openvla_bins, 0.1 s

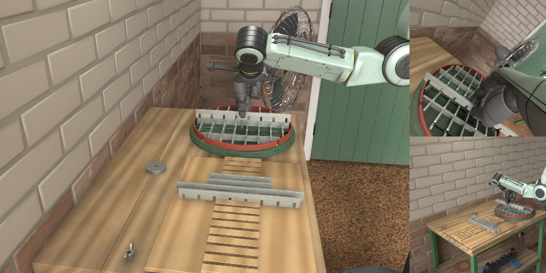R 110 -75 1078, 2 86 51, 15 -50 85, 0, tips 20 48 147, 30 66 149, 8 67 149, -14 51 68. Base. Camera 514, -1 -90 -44

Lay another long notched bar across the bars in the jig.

130 121 143 129 128 128 0 128 128 128 128 128 128 128 128 128 128 128 128 128 128 128
